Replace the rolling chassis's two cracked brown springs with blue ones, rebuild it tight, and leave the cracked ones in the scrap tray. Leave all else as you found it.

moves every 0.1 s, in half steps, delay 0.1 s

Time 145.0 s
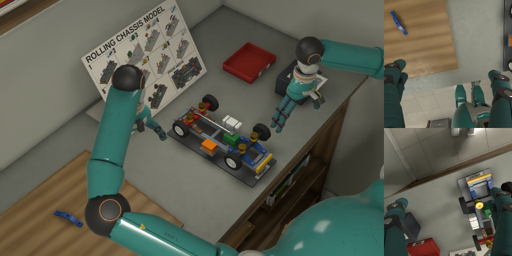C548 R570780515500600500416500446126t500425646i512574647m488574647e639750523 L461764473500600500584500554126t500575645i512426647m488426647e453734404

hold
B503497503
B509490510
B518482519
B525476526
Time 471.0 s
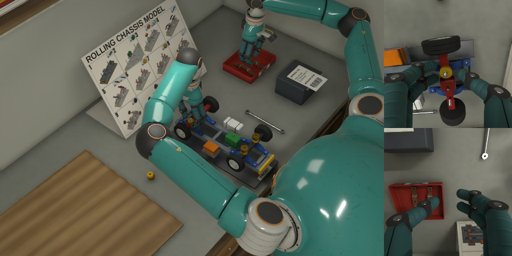C548 R545796597500600500438500422027t500477645i512521647m488522647e617749579 L494805537500600500434500575030t500524646i512475646m488478646e473749465

L498478500
L500470500
L500464500
L496468494
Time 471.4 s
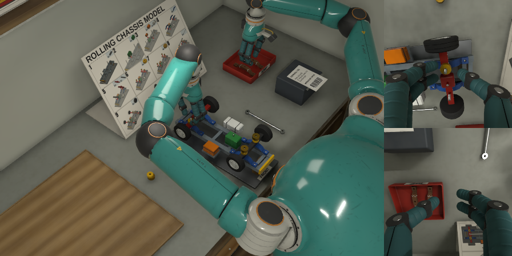C548 R545796597500600500438500422027t500477645i512521647m488522647e617749579 L493801537500600500434500575030t500524646i512477647m488477646e473747465

L476482474500496500500
L454498450500492500500
L443504437500490500500
L445502436500490500500
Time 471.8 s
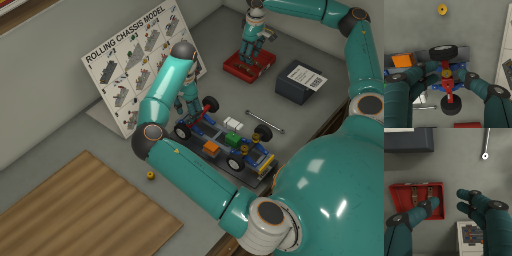C548 R545796597500600500438500422027t500477645i512521647m488522647e617749579 L489797531500600500431500573030t500524646i512477647m488477646e470745459

L447502438498490500500
L445502438498490500500
L445504436498490500500
L447508438500490500500
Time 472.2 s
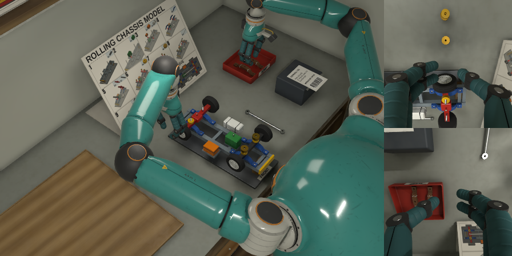C548 R545796597500600500438500422027t500477645i512521647m488522647e617749579 L477797517500600500426500567030t500524646i512477647m488477646e462745444

L455516446500492500500e481500441
L464526455500494500500
L475536470
L482544479
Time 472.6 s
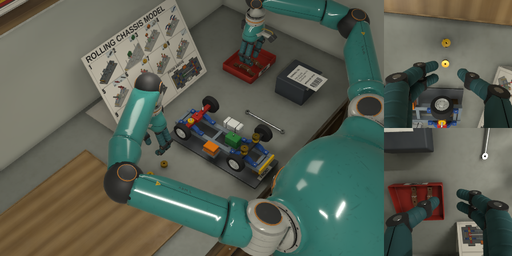C548 R545796597501600500438500422027t500477645i512521647m488522647e617750580 L467801505500600500422500563030t500524646i512477647m488477646e457746431

L487556485498500500500
L487558485
L487556485
L489550485
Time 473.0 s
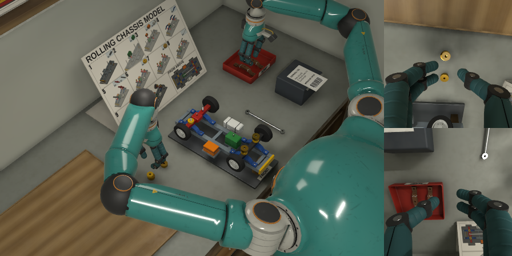C548 R545796597500600500438500422027t500477645i512521647m488522647e617750579 L464812501500600500422500563030t500524646i512477647m488477646e456751427

L493532491
hold
hold
hold
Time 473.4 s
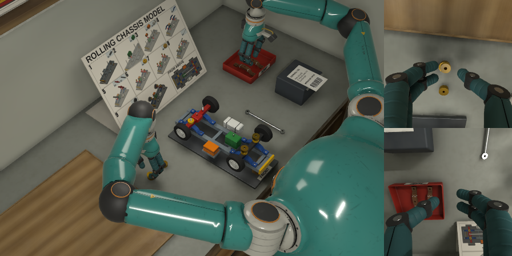C548 R545796597500600500438500422027t500477645i512521647m488522647e617750579 L462819499500600500422500563030t500524646i512477647m488477646e455754425

L500506502
L502514502
L502516502
L502516502
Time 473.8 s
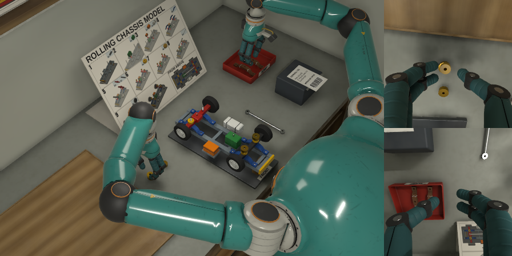C548 R545796597500600500438500422027t500477645i512521647m488522647e617750579 L462821499500600500422500562030t500524646i512477647m488477646e455755425

L502516502
L500514502
hold
hold
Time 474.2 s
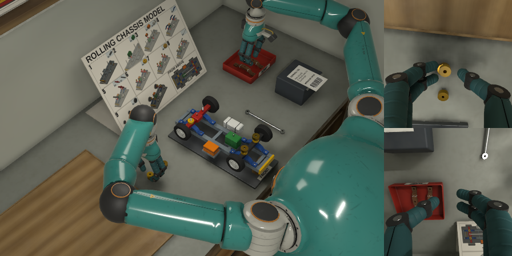C548 R545796597500600500438500422027t500477645i512521647m488522647e617750579 L462824500500600500422500562030t500524646i512477647m488477646e455757426

hold
Lt500494500i500505500m500505500
L500500500
Lt500494500i500505500
Lt500494500i500505500m500505500
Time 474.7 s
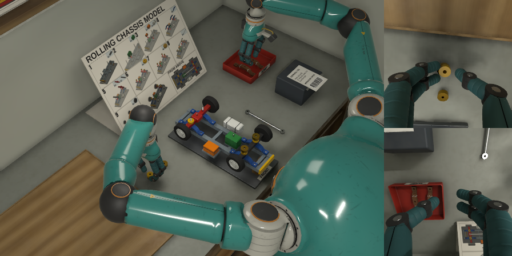C548 R545796597500600500438500422027t500477645i512521647m488522647e617750579 L462824500500600500422500563021t500519646i512481647m488481647e455757426

Lt500494500i500505500m500505500
Lt500494500i500505500m500505500
Lt500499500i500502500m500501500
Lt500494497i500504498m500504498
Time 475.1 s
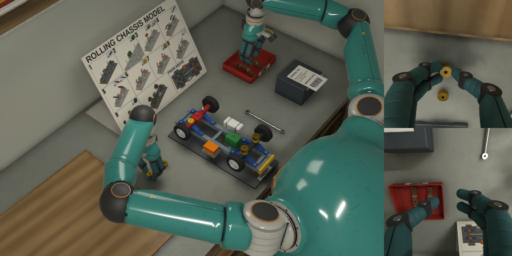C548 R545796597500600500438500422027t500477645i512521647m488522647e617750579 L462824500500600500422500563012t500514646i512484647m488484647e455757426

Lt500489494i500509496m500508496
Lt500489495i500508497m500508497
Li500509497
hold
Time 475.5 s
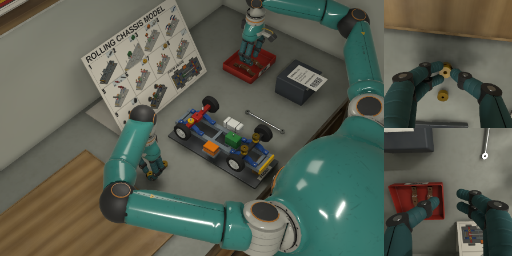C548 R545796597500600500438500422027t500477645i512521647m488522647e617750579 L462824500500600500422500563009t500512645i512485646m488487646e455757426

hold
Lm500505498
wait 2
L500496500
L502486500
L500464500
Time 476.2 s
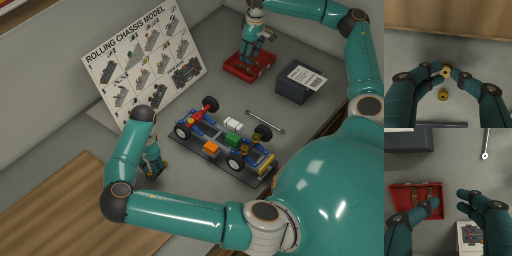C548 R545796597500600500438500422027t500477645i512521647m488522647e617750579 L462823500500600500422500563009t500512645i512485646m488487646e455757426

L500444500
L500436500
L500436500e506468500
L500436502e508464499
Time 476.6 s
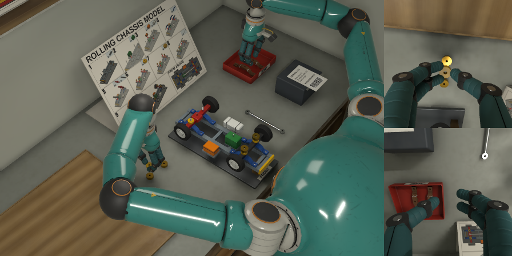C548 R545796597500600500438500422027t500477645i512521647m488522647e617750579 L462811500500600500422500563009t500512645i512485646m488487646e455752425

L504438506500498500500
L520452526500494500500
L540472547498490498500
L551476560500488500500
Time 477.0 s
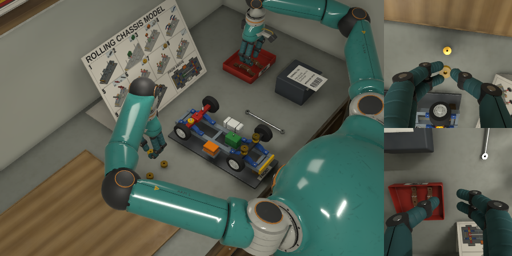C548 R545796597501600500438500422027t500477645i512521647m488522647e617749579 L465800503500600500420500560009t500512645i512485646m488487646e457746428

L553480564500486500500
L556480566500486500500
L557482563500486500500
L558486565502490500500
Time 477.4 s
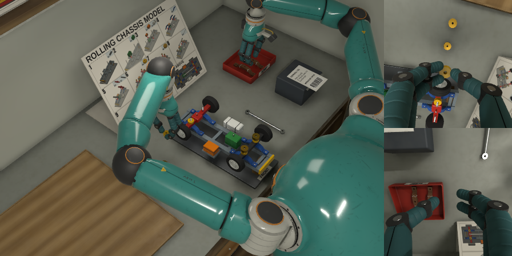C548 R545796597500600500438500422027t500477645i512521647m488522647e617748579 L477795517500600499414501552009t500512645i512485646m488487646e462744443

L558494565502494500500
L558500565
L558502565
L556502566
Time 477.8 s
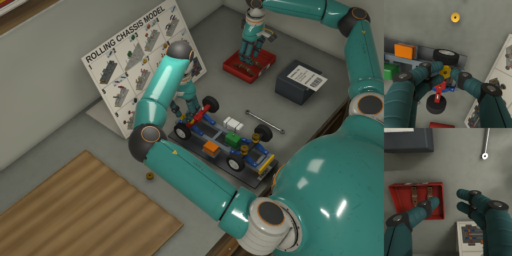C548 R545796597500600500438500422027t500477645i512521647m488522647e617748579 L489794532500600500412501548009t500512645i512485646m488487646e470743458

L555504564
L551506560
L542510551
L525518530
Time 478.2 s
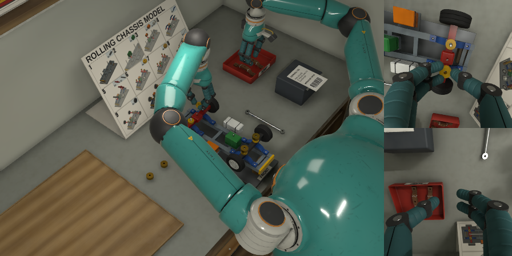C548 R545796597500600500438500422027t500477645i512521647m488522647e617748579 L501795545500600500412501548009t500512645i512485646m488487646e481744472

L509522509
L500514500i500510496m500505499
hold
L500500500
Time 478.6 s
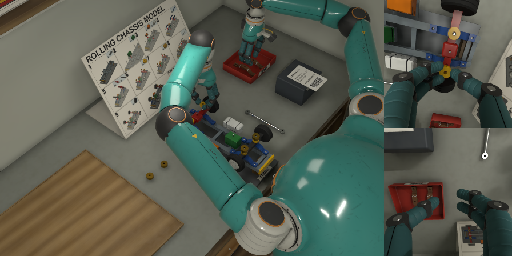C548 R545796597500600500438500422027t500477645i512521647m488522647e617748579 L503798548500600500412500548009t500512645i512485646m488487646e485746476

hold
hold
L500502500
hold
L500504502
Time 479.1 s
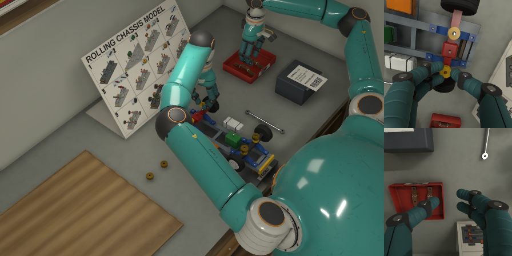C548 R545796597500600500438500422027t500477645i512521647m488522647e617748579 L503799548500600500412500548009t500512645i512485646m488487646e485746475

L500506502
L500506500
L500506500
L500506500
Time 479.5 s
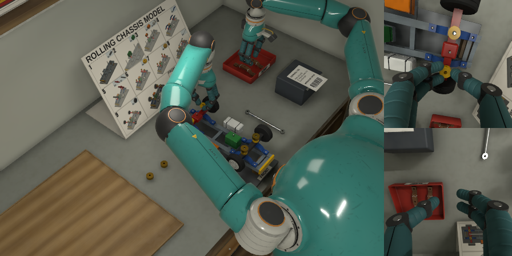C548 R545796597500600500438500422027t500477645i512521647m488522647e617748579 L503800548500600500412500548009t500512645i512485646m488487646e485747476

L502506502
L502506500
L500506500
hold
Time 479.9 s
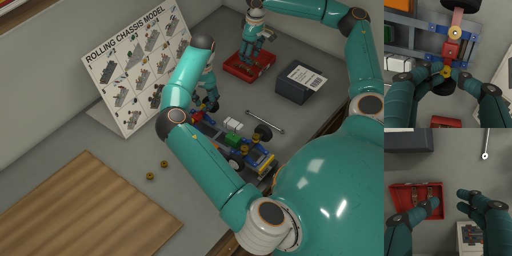C548 R545796597500600500438500422027t500477645i512521647m488522647e617748579 L503801548500600500412500548009t500512645i512485646m488487646e485747476

hold
hold
L500504500
L500508500
L500510500
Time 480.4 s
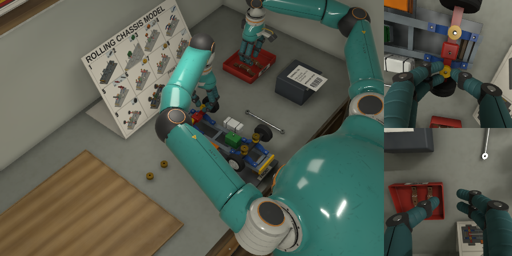C548 R545796597500600500438500422027t500477645i512521647m488522647e617748579 L503802548500600500412500548009t500512645i512485646m488487646e484748476

L500508500
L500508500t500492497
L500508500
L500508500t500491496m500506497
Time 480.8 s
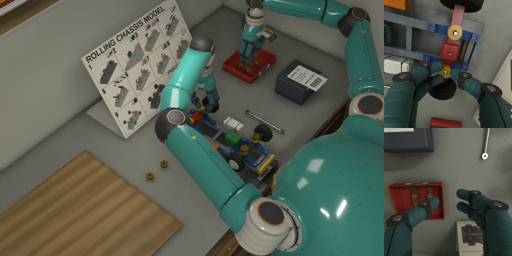C548 R545795597500600500438500422027t500477645i512521647m488522647e617748579 L503803548500600500412500548009t500512645i512486646m488487646e484748476

L500506500t500491497m500505498
hold
L500502500
hold
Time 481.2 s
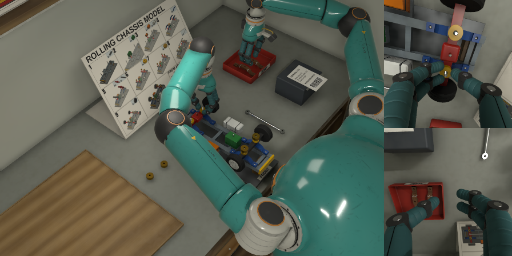C548 R545796597500600500438500422027t500477645i512521647m488522647e617748579 L503805548500600500412500548009t500513645i512486646m488487646e484749476

hold
Lt500495498i500504498m500502499
Lt500500499i500501500m500501500
Lt500502500i500498500m500498500
Lt500503500i500497500m500497500
Lt500503500i500496500m500495500
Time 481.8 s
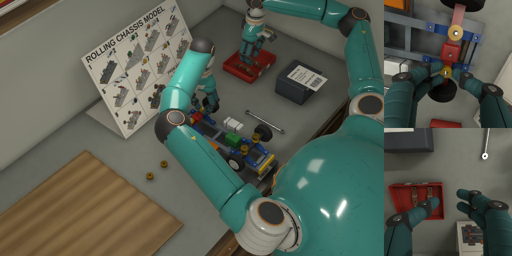C548 R545796597500600500438500422027t500477645i512521647m488522647e617748579 L503805548500600500412500548012t500515646i512485646m488487646e484749476

Lt500509500i500492500m500490501
Li500492500m500489501
Li500496501m500494501
hold
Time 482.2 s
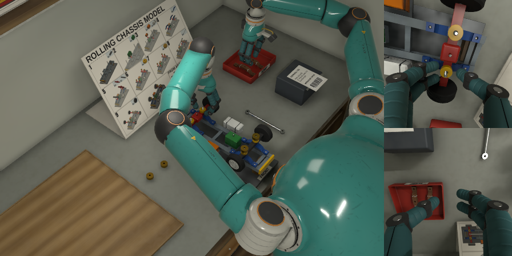C548 R545796597500600500438500422027t500477645i512521647m488522647e617749579 L503805548500600500412500548029t500523646i512477646m488478646e484749476

hold
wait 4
Rt500508500i500491500m500492500 L500494500
Rt500502499i500498499m500498499 L500488500
Rt500510497i500492498m500493498 L500476500
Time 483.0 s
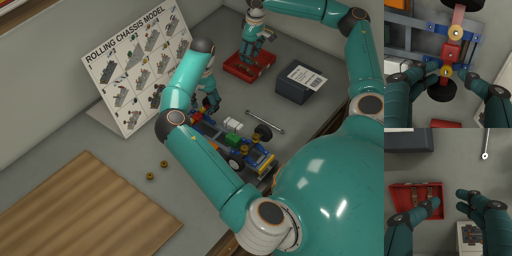C548 R545796597500600500438500422020t500481645i512518647m488519647e617748579 L503804548500600500412500548030t500524646i512477647m488477646e484749476

Rt500505500i500495500m500495500 L500468500500498500500
Rt500502501i500497501m500497501 L498462496
R500500498t500501502i500497501m500498501 L491464491500494500500
R497500486i500499500 L482472481498482500500
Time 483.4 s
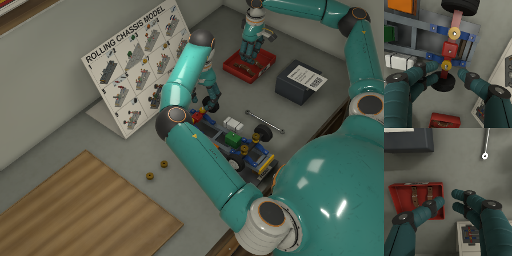C548 R545796597500600500438500422011t500485645i512514647m488514646e617748579 L503797548500600500412500547030t500524646i512477647m488477646e485746475

R492498471t500509496i500493497m500493497 L476484472498470500500
R486496451t500503500i500498500m500497500 L473492466500464500500
R482496433t500506498i500495499m500496499 L471498464500464500500e467486463
R481498421t500511495i500491497m500492497e492496499 L471502462500464500500
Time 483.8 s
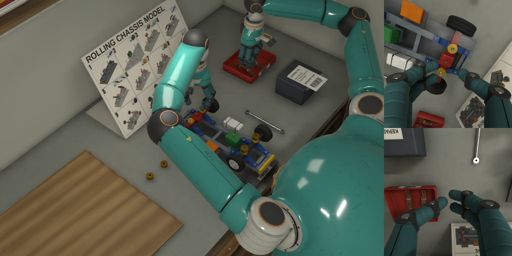C548 R543795589500600500438500422002t500490644i512510646m488510645e616748579 L498794541500600500404500526030t500524646i512477647m488477646e480743470

R481500417t500501500i500499500m500499500 L471502462500464500500
R477494418t500495503i500504502m500502502 L471498464500464500500
R479502417498500500500i500505502 L471508462498464498500
R479496417 L471502464500464500500
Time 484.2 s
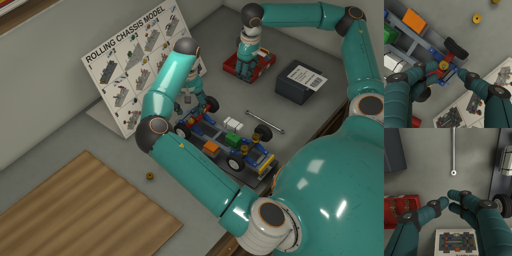C548 R539795571500600500438500422000t500492645i512508646m488509646e613747579 L491794533500600500400500499030t500524646i512477647m488477646e474740462

R481496417 L471502464500464500500
R479496415t500499500e459488495 L471502462500464500500
R477494414e453486492 L471502462500464500500
R477494414e447488490 L471502462500464500500
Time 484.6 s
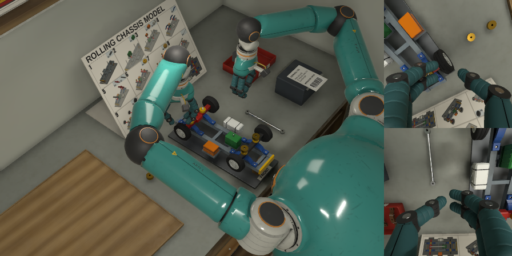C548 R535794553500600500438500422004t500489646i512510647m488510647e606746578 L485795525500600500404500473030t500524646i512477647m488477646e468739453

R477500416e445492489 L471504462498464498500
R477500420 L473504464498464498500
R480500423 L473502464500464500500
R487506435 L471506464500464500500
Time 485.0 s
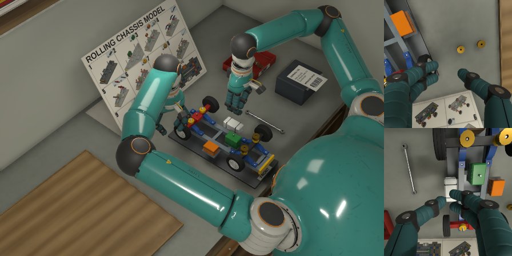C548 R530793535500600500438500422004t500489646i512510647m488510647e594744576 L479795517501600500415500447030t500524646i512477647m488477646e464738445

R492510449 L469510464500464500500
R491514463 L469524466500468500500
R492518471 L469538464500472500500
R492520477 L467554463498474500500
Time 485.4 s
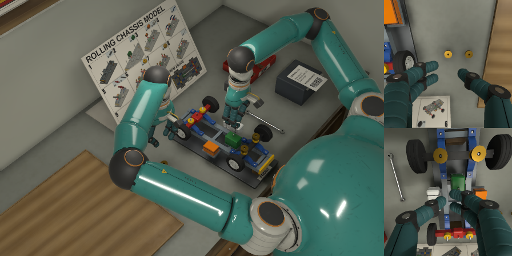C548 R528796524500600500438500422004t500489646i512510647m488510647e586744573 L473799509500600500431501428030t500524646i512477647m488477646e461739436

R494518480 L467566461498476500500
R497514484 L471568462500478500500
R497510488 L475562466500480500500
L480548474500484500500
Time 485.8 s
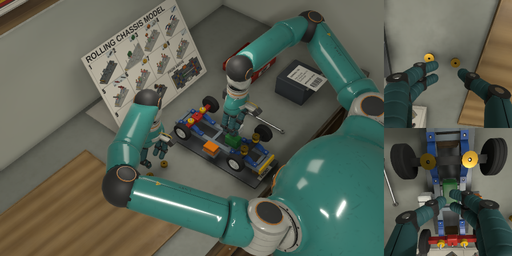C548 R527799520500600500438500422004t500489646i512510647m488510647e582746572 L466813501501600500445500416030t500524646i512477647m488477646e457744428

L485534483500490500500
L493516491500494500500
L498506496
R500500500
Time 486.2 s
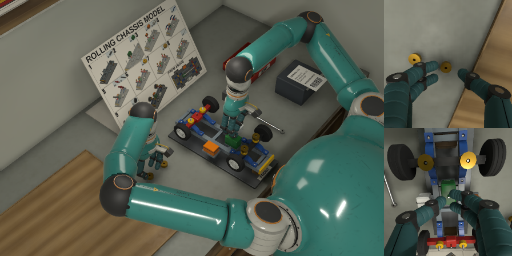C548 R527800520500600500438500422004t500489646i512510647m488510647e581746571 L463819498501600500451500413030t500524646i512477647m488477646e456748425

hold
R500502500
R500506500 L498506504
R500510502 L497512506
R500514502 L494518504
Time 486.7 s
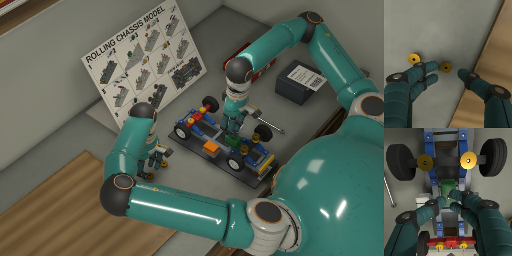C548 R527801520500600500438500422004t500489646i512510647m488510647e581746571 L463820498501600500451500413030t500524646i512477647m488477646e456748425

R500514502 L496518500
R500514500 L500518500
R500512500 L500516500
R500512500e500498500 L500514500
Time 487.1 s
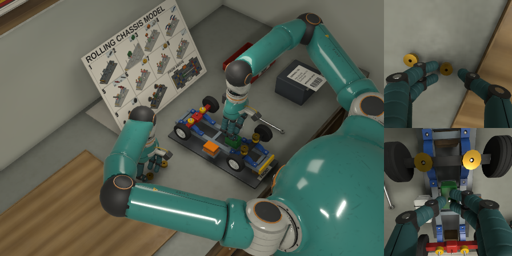C548 R527803520500600500438499422004t500489646i512510646m488509646e581748572 L463824498501600500451500413030t500524646i512477647m488477646e456750426

R500514502 L500510502
R502516502m500502501 L500506502
R502518502 L498502504
Ri500502502m500503502 L500506502
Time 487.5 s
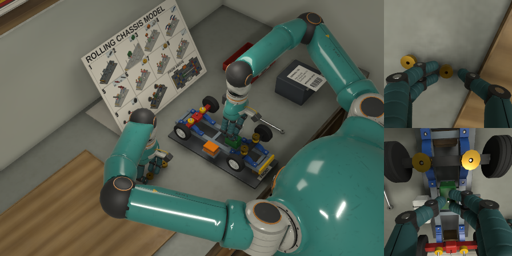C548 R527804520499600499438499422003t500488646i512509645m488508646e581747572 L463826498500600500451500413030t500524646i512477647m488477646e455751426

hold
Ri500503502m500504502
Rt500501500
Rm500505502
Ri500504503
Rm500505503 L498498502
Ri500504503m500506503
Ri500505503
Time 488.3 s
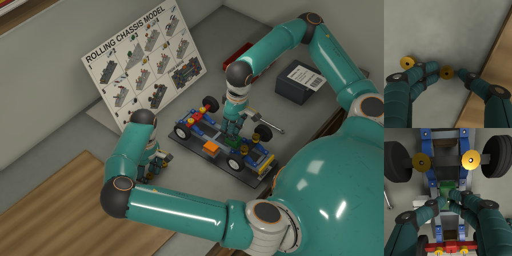C548 R527804520499600499438499422003t500488646i512509646m488509646e581747572 L463826499501600500451500413030t500524646i512477647m488477646e455752426

Rm500507503 L498500502
hold
Rt500502499
Ri500506503m500508503 Lt500495500i500506500m500505500
Ri500506504
Rm500508504 Lt500495500i500506500m500505500
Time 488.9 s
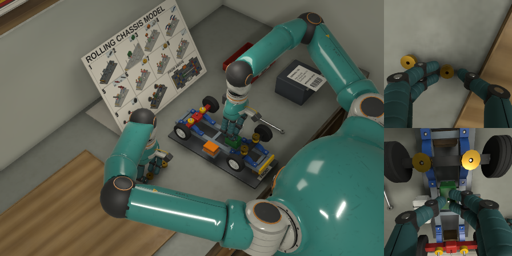C548 R527804520499600499438499422003t500488646i512509646m488509646e581747572 L463826499500600500451500413026t500522646i512479647m488479647e455752426

Ri500507504m500509504 Lt500495500i500506500m500505500
Lt500495500i500506500m500505500
Lt500495500i500506500m500505500
Lt500500499i500501499m500502500
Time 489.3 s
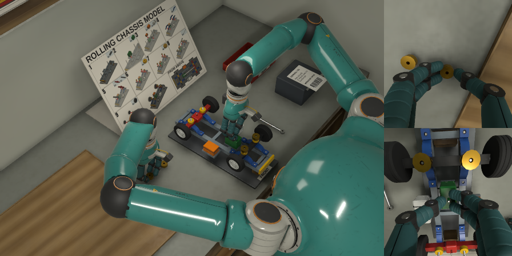C548 R527804520499600499438499422003t500489645i512509646m488509646e582747572 L463826499500600500451500413016t500517646i512485647m488484647e455752426

Ri500508504m500510504 Lt500494497i500506497m500504498
Lt500488495i500510496m500508497
Lt500483493i500513495m500511496
Rm500511504 Lm500510496
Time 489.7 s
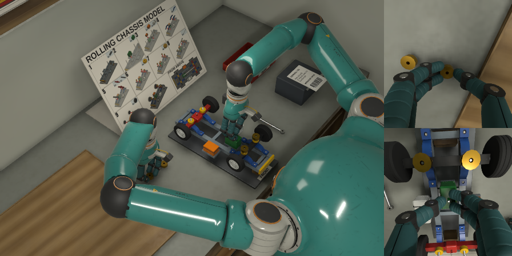C548 R527804520499600499438499422003t500489645i512509646m488509646e582747572 L463826499500600500451500413013t500516645i512486647m488486646e455752426

Lt500485494
Ri500509504
hold
Rt500501500m500512504
hold
Ri500509504
Rm500512504
Ri500509504
R500520500 L498500500
Ri500510504m500513504 L498496500
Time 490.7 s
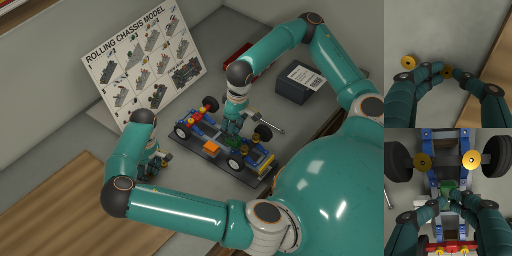C548 R527803520499600499438499422003t500489645i512510646m488510646e582747572 L463826499500600500451500413012t500515645i512486647m488486646e455752426

L500490502
L500484504
Rt500499500 L505472510e504482506
L511456515e507476511
